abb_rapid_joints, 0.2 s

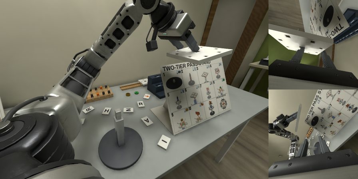R joints 103 48 -88 109 -43 33 15, 439 8 1039, 15 94 -32, 58 -34 -74, 36. L joints 92 58 -46 109 79 -87 -151, 501 239 1103, 75 -28 -60, 33 94 -2, 57. Torso joints 256. Base. Head 48 29. Camera 101 68 1156, 58 65 -49, 74 -67 0
T_ROB_R: MoveAbsJ [103.2,47.6,-87.5,108.8,-43.5,33.0,15.1], vmax, fine, tool0;
T_ROB_R: g_MoveTo 36.3;
T_ROB_L: MoveAbsJ [91.7,57.5,-45.6,108.7,78.9,-86.6,-150.7], vmax, fine, tool0;
T_ROB_L: g_MoveTo 56.9;
Set_torso [256.2];
Set_base [0.0,0.0,0.0];
Set_head [48.1,29.1];

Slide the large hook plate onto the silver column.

T_ROB_R: MoveAbsJ [94.0,49.9,-84.3,110.6,-33.7,25.4,20.3], vmax, fine, tool0;
T_ROB_L: MoveAbsJ [89.1,53.1,-47.0,108.5,82.7,-85.5,-156.8], vmax, fine, tool0;
T_ROB_L: g_MoveTo 46.9;
Set_base [0.0,-0.1,0.0];
